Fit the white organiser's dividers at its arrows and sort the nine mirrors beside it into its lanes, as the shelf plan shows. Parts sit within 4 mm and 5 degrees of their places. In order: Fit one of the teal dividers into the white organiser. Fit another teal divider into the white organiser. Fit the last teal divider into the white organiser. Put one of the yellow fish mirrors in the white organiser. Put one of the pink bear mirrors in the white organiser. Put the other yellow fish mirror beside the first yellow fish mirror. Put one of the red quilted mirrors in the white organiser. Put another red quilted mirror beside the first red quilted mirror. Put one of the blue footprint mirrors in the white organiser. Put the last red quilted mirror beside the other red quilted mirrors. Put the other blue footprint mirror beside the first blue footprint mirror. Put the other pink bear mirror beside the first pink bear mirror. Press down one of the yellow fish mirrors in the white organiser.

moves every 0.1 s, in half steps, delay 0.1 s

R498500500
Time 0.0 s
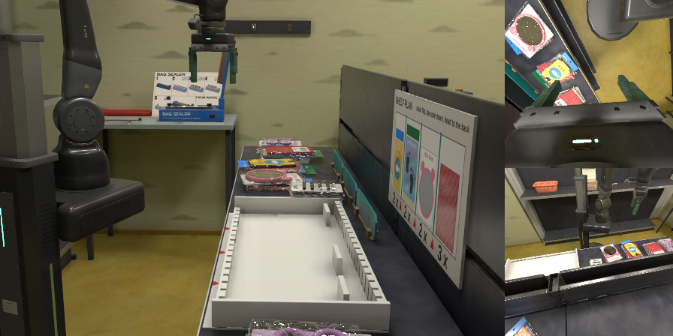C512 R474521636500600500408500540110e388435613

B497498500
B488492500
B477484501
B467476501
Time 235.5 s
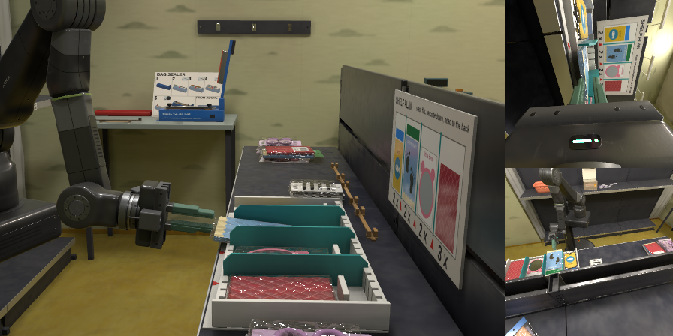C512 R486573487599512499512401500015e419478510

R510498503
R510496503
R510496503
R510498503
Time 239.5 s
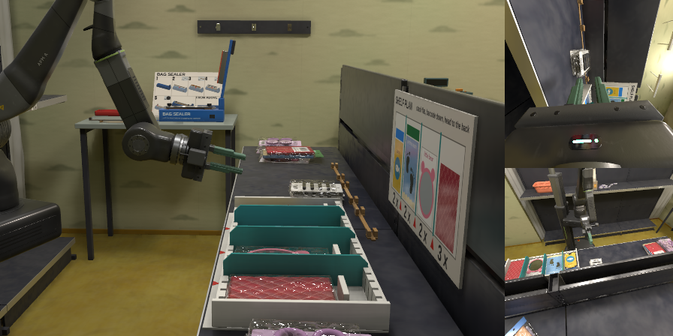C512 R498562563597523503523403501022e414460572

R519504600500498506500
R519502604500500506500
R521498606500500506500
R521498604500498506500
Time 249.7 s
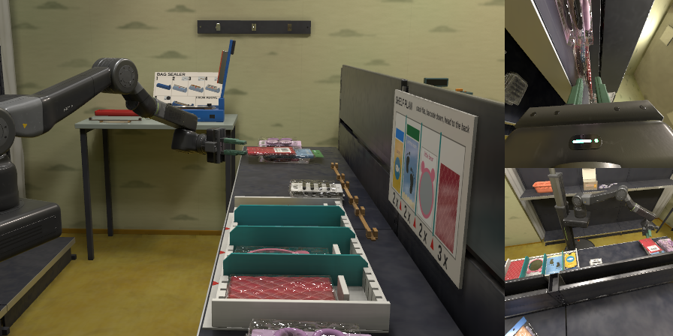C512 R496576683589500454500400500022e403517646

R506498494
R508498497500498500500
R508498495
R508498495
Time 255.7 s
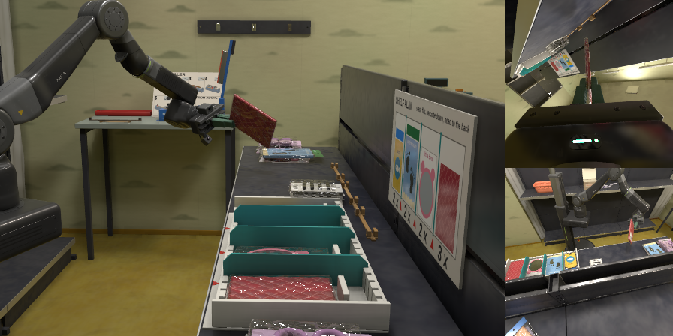C512 R489549637577501436561467572008e403479625

R496496464474508522500
R496496464474506522500
R494496464474506522500
R494496464474506522500
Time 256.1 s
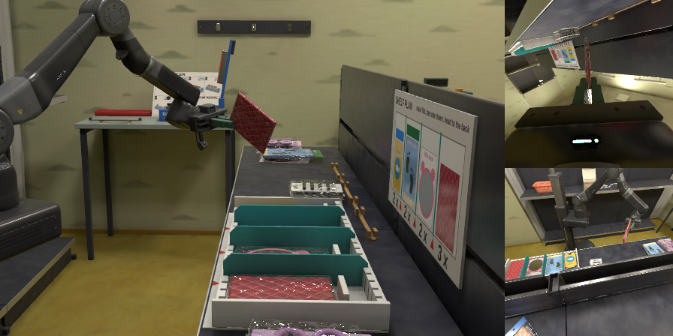C512 R489549629573501432568492573008e404477622

R492498463474506522500
R492500463474506522500
R492502463476506522500
R492502463476506522500
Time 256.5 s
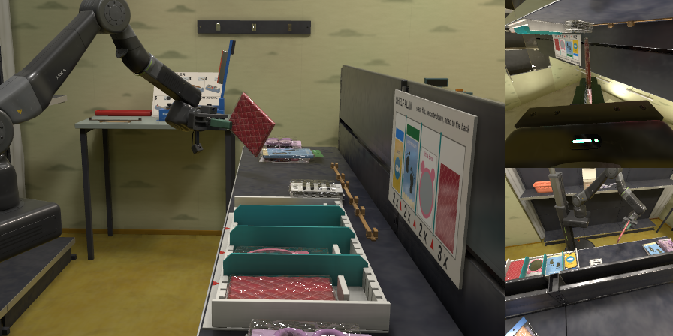C512 R488550621570501428570518569008e405476619

R492504463476508524500
R492508463478508527500
R494510464478506527500
R494508464478506525500
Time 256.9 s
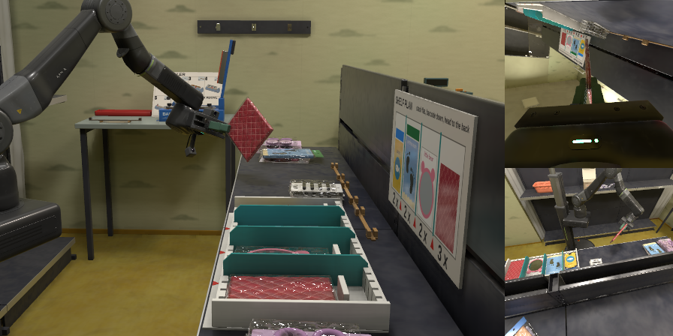C512 R487552614566501425567543560008e407476617

R495506462478506525500
R493506461478506525500
R490506463478506527500
R490506465478506527500
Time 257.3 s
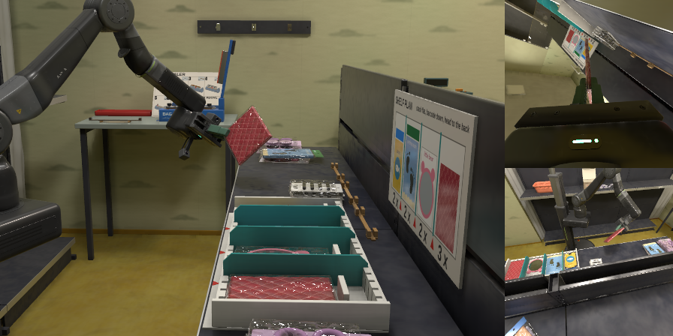C512 R486554606562501422559565548008e409475614

R494504466478508525500
R494506466478508525500
R492510465478506527500
R492512463480506527500
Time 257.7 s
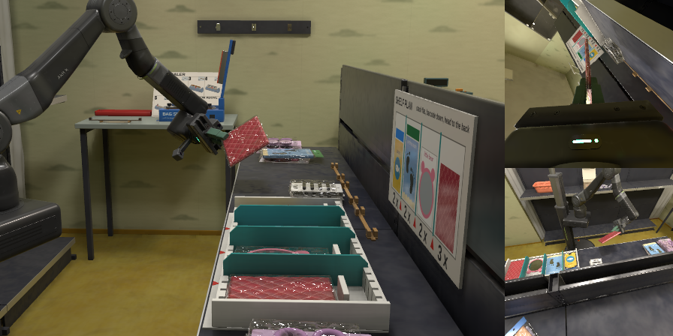C512 R485556598558500419546582533008e412476612

R494516466482506527500
R494520466482506529500
R494520466482506529500
R494520464482506529500
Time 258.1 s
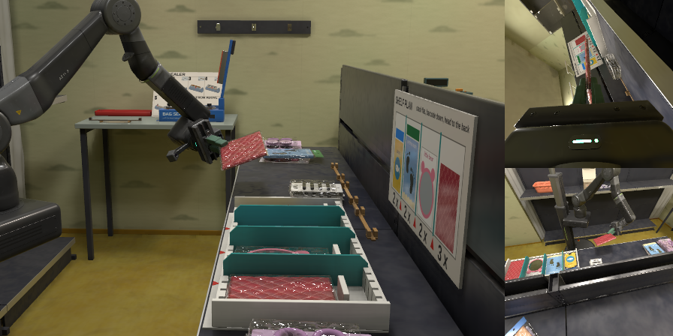C512 R485560591554501416528594519008e415477610

R492520463482506529500
R492520463482508527500
R494522466482506525500
R496526470484504523500
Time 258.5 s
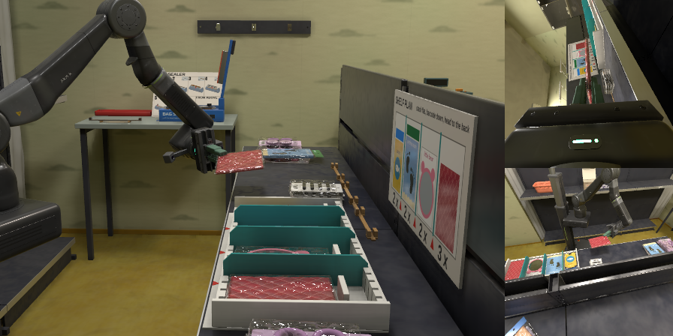C512 R484565583550500414508600505008e419480608

R498530476489504515500
R497532482493502508500
R499532486
R499530490500500500500
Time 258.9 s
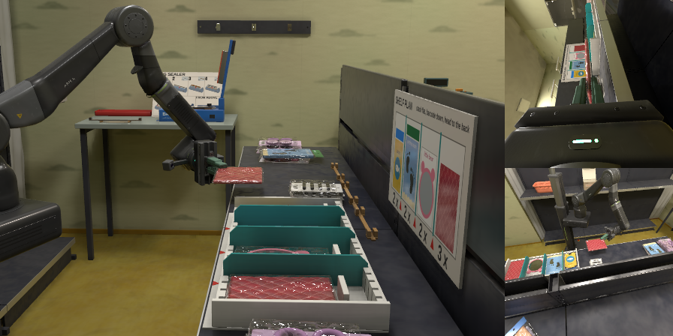C512 R484572579549499413500600500008e423486608

R498522494
R498514498
R498506498
hold
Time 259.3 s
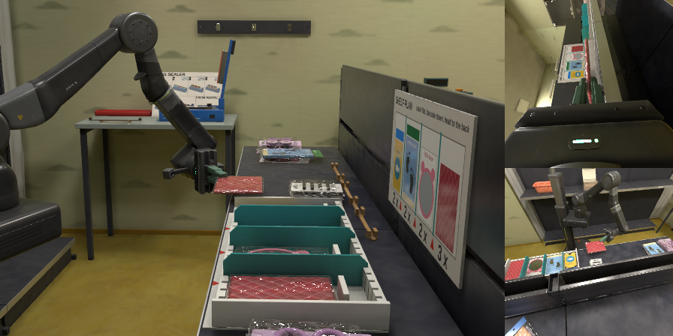C512 R484576578549500413500600500008e425489609

R498498498
hold
R498498500
R498500500
R498502500
R498504498
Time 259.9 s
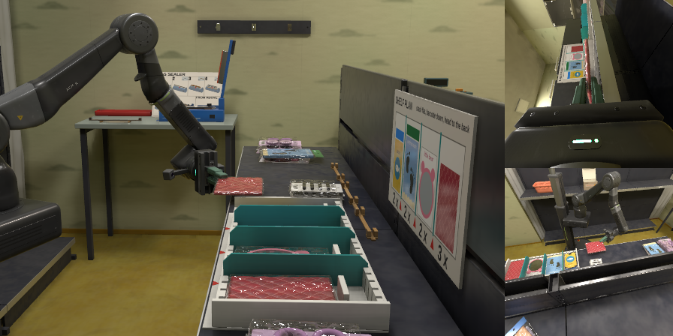C512 R484577578549500413500600500008e426489609

R500506498
R498506498
R496506498
R496506500
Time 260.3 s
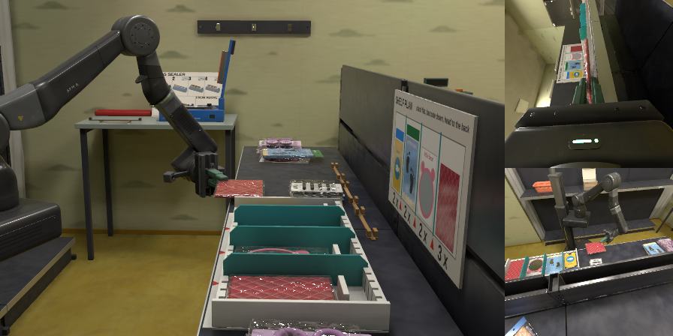C512 R484579578549500413500600500008e426491609

R498508500
R498506502
R498506500
R498506500500500500500
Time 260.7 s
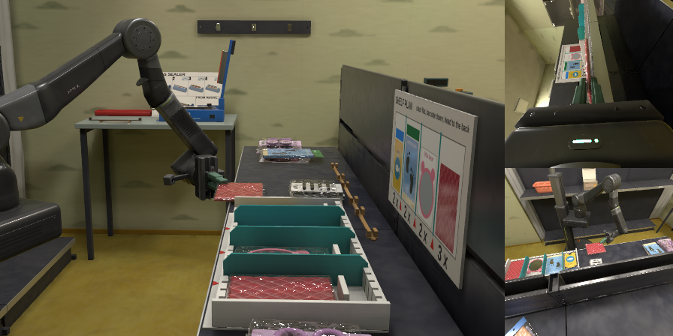C512 R484581578549500413500600500008e427492610

R498506498
R496504498
R496502498
hold
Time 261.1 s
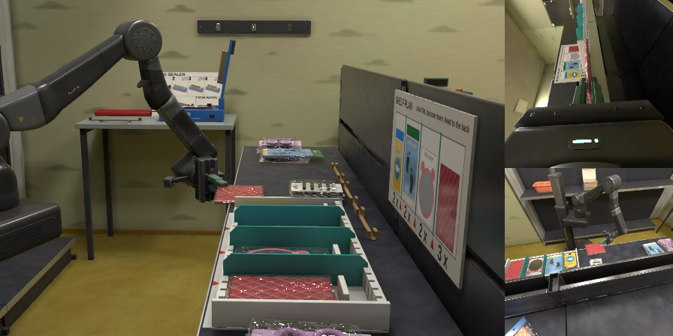C512 R484582578549500413500600500008e427493610

R498498500
hold
hold
hold
hold
hold
R498498500500500500516
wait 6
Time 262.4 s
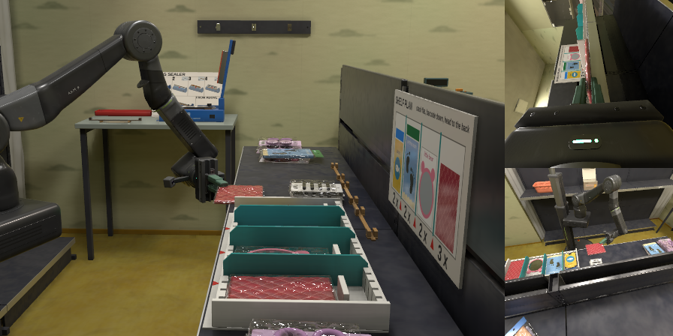C512 R484582578549500413500600500024e427493610

hold
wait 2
R494498500
R488498499500498500500
R480496501500496500500
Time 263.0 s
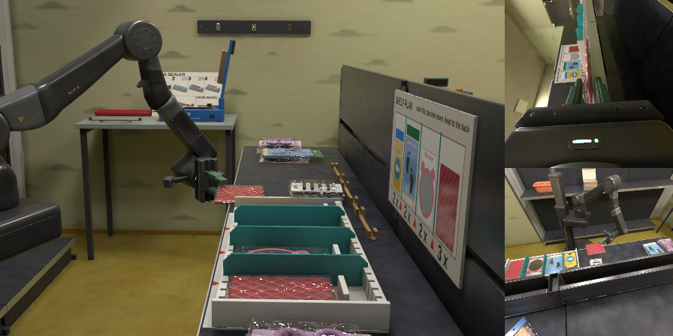C512 R484582578549500413500600500024e427493610

R472496500500494500500
R470498500500490500500
R470498498500488500500
R476498492500484500500
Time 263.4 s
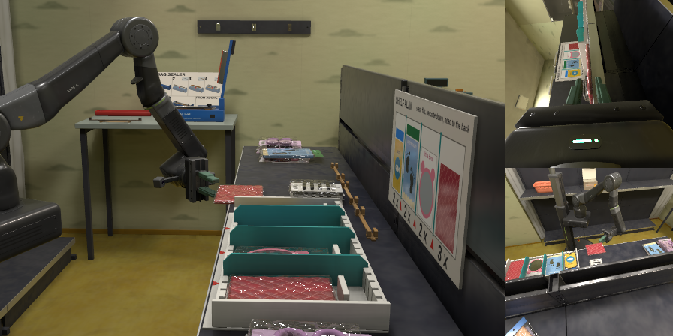C512 R478582578555500417500600500024e424490612

R485498485500476500500
R491498481500470500500
R493496480500466500500
R493498478500466500500
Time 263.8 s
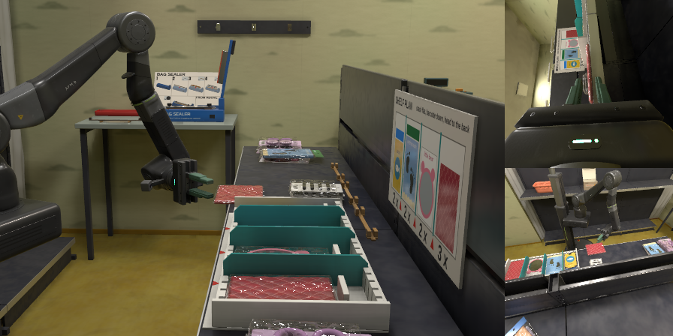C512 R476581575572500430500600500024e423487611

R494498476500466500500
R495498478502464500500
R495498480502464500500
R491498479500464500500
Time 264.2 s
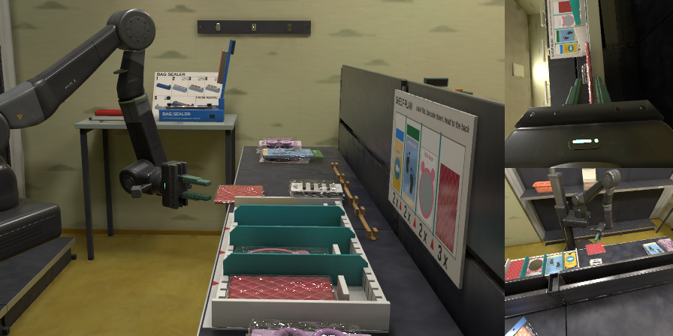C512 R476581570588501452499600501024e425487608

R492500477498464500500
R492500477500464498500
R491500479500466498500
R495500480500464500500
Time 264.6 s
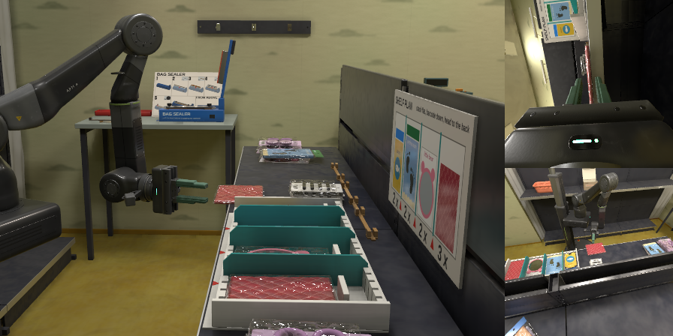C512 R474582565597500477500600500024e432491600

R499502478500464500500
R504500476500464498500
R504498476500464498500
R504496476500464500500
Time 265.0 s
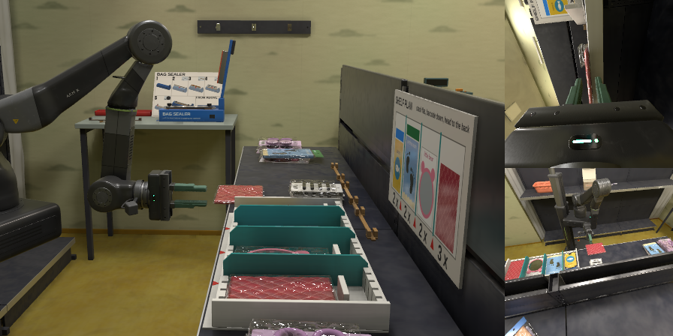C512 R475582560600500503499600500024e441495581

R506494476500464500500
R506496476500464498500
R506498476500462498500
R504498476500462500500
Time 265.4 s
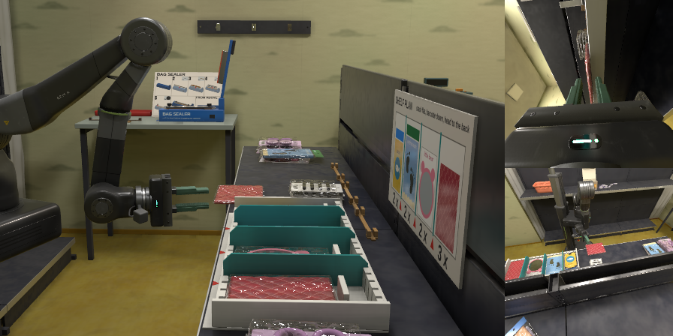C512 R477582556596500530500600501024e443494552

R504496474498464500500
R504498476498464498500
R504498476498462498500
R504496474498464500500
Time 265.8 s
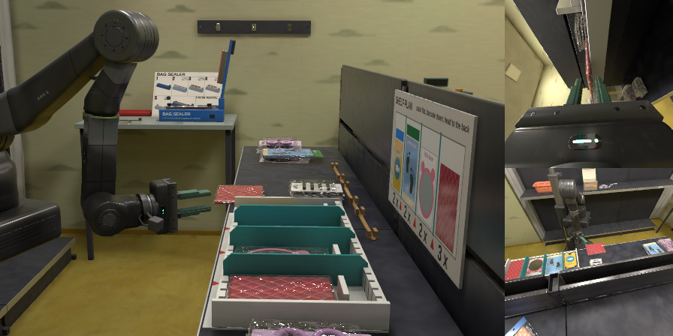C512 R478582551584500554500600501024e437492527

R504496474498468500500
R503498482498476500500
R501500490498484500500
R500498496500490500500
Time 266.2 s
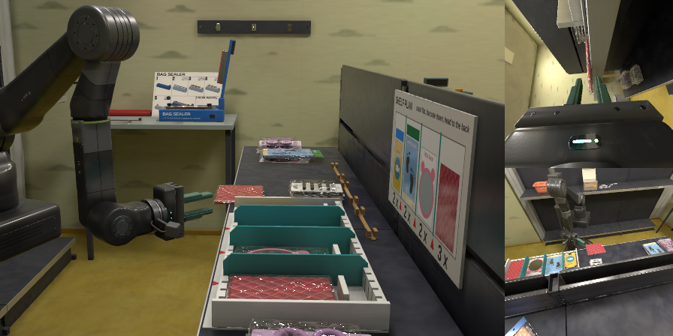C512 R478581547573500569499600500024e431491515

hold
R500500502
hold
hold
hold
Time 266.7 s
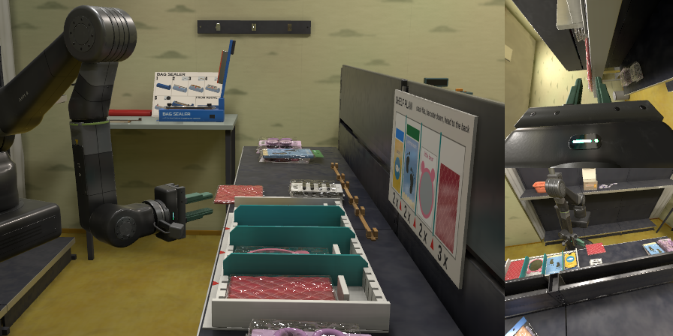C512 R479581546572500570499600501024e431491514

hold
R500500504
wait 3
R500498504
R502500506
R503500510
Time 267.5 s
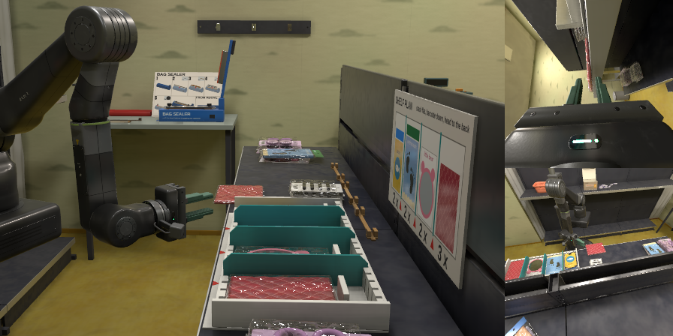C512 R479581547572500570499600501024e432492515

R503502510498500498500
R503502510
R505500508
R507498509
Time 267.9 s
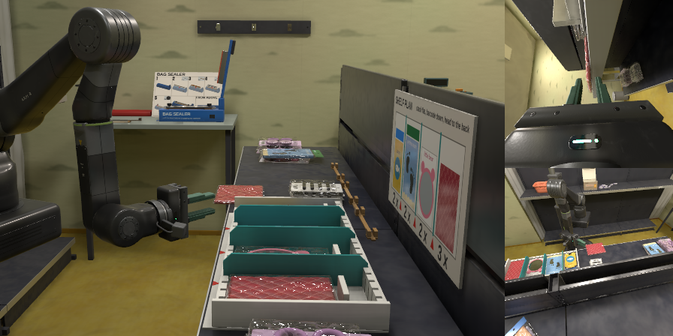C512 R480582549572500570500600500024e433492516

R508498507
R507498509
R507498509
R505498508
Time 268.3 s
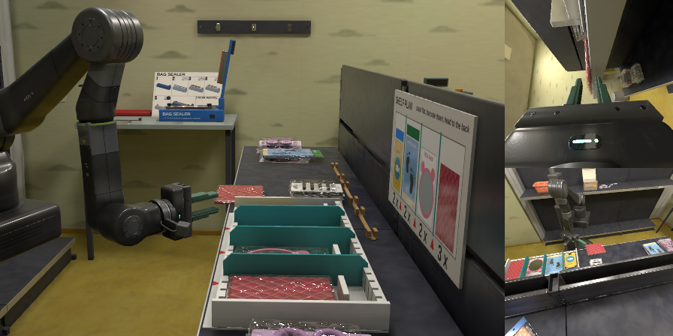C512 R482582550571500570500600500024e434492519

R505498508
R505498508
R505498508
R505498508
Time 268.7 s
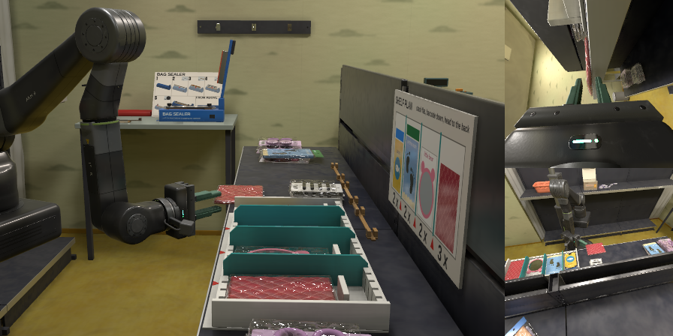C512 R483582552572500570500600500024e434492520

R505498508
R505500508
R504500506
R502500506
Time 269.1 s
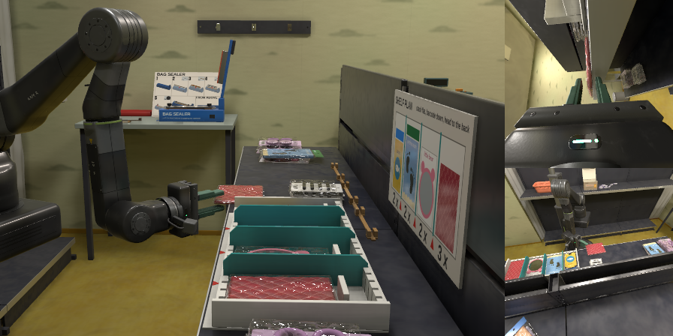C512 R485582553572500570500600500024e435492522

hold
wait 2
R500500502500500500494
hold
hold
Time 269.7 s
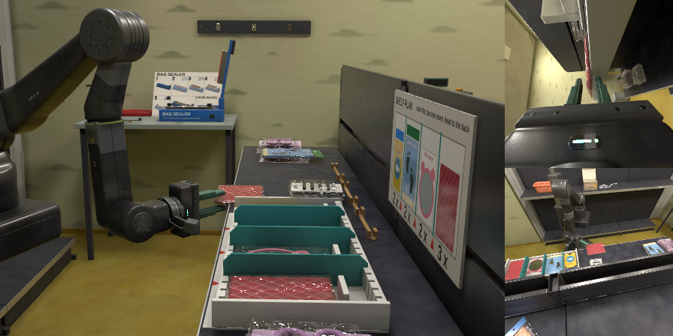C512 R485582554572500570500600500024e436492523

R498498500500500500494
R498498500500500500494
R498498502500500500495
R498498502500500500496
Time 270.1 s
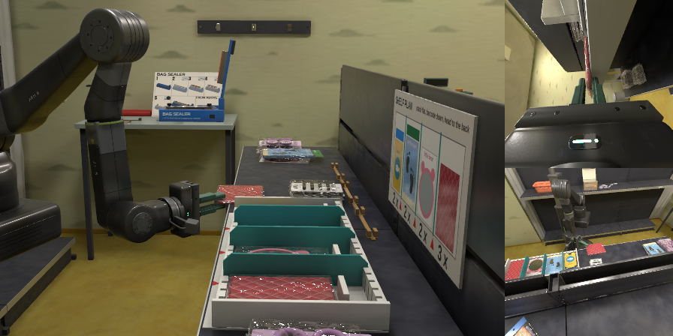C512 R485582553572500570500600500010e435492523

R498500502500500500497
hold
hold
R500498502500500500497
